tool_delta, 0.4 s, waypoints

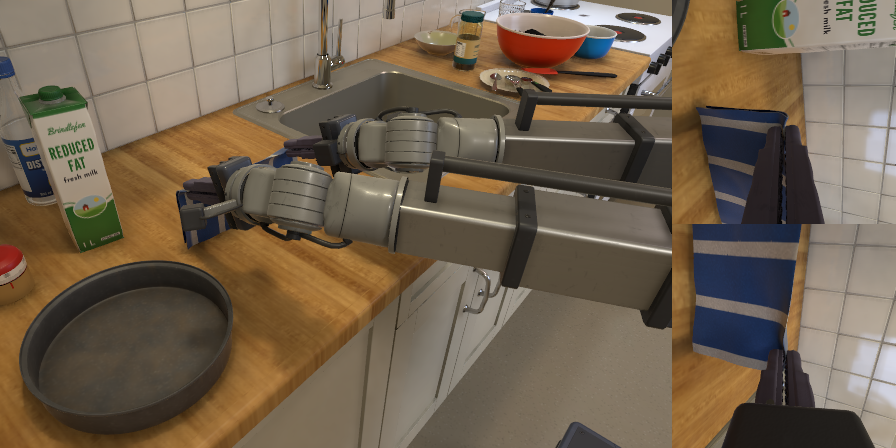R -58 377 712, -66 38 64, -27 -92 27, 2. L -185 377 585, -66 38 65, -29 -92 26, 2. Camera 1398, 2 59 81, 100 -3 0

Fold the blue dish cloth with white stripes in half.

R500484486504500500498 L501484485504500500502
